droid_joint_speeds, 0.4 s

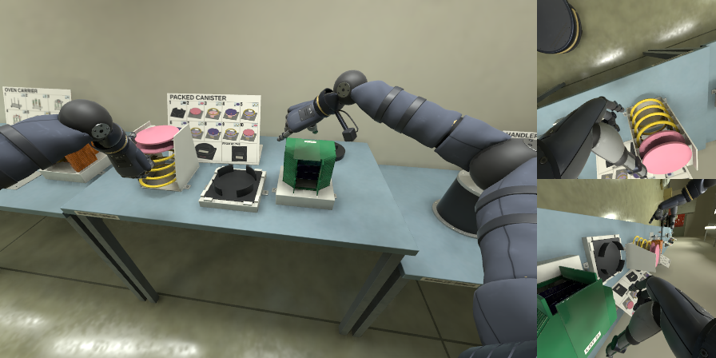R joints 99 54 -86 82 98 -55 -70, 684 -292 234, 64 -22 -73, 16 97 -16, 72, tips 15 -12 123, 15 106 124, 6 43 75, -10 40 66, -21 39 60. L joints 97 35 -88 82 -107 73 44, 719 181 218, 94 -10 -34, 34 -3 94, 72, tips 15 12 123, 15 -105 124, 6 -43 74, -10 -40 66, -22 -39 60. Torso joints 655. Base. Head -17 38. Camera 133 -26 529, 75 -23 -62, -29 -96 0

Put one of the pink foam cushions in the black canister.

[0.23, -0.01, -0.26, -0.29, 0.64, -0.49, 0.57, 0.26, 0.000, 0.000, 0.000, 0.000, 0.000, 0.000, 0.000, 0.000, 0.000, 0.000, 0.000, 0.000, 0.000, 0.000, 0.000, 0.01, 0.00, 0.00, 0.00, 0.01, 0.01, 0.00, 0.26, 0.000, 0.000, 0.000, 0.000, 0.000, 0.000, 0.000, 0.000, 0.000, 0.000, 0.000, 0.000, 0.000, 0.000, 0.000, -0.005, 0.000, 0.000, 0.000, 0.00, 0.00]
